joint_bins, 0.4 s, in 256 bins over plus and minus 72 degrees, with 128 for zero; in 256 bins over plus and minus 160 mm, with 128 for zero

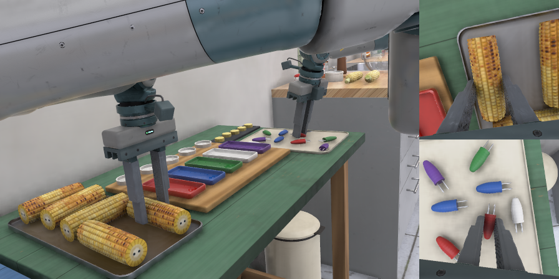R joints 48 77 -61 130 -119 80 -111, 474 -429 19, 25 -7 -96, -28 -96 0, 18. L joints 81 45 -92 122 -100 86 -109, 503 202 31, 0 0 -100, 10 99 0, 44. Torso joints 708. Base. Camera 23 654 321, 57 -78 -25, -82 -57 -10

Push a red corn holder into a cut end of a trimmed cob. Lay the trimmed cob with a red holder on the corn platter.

135 123 132 133 134 140 132 0 133 128 131 129 134 132 128 68 128 128 128 128
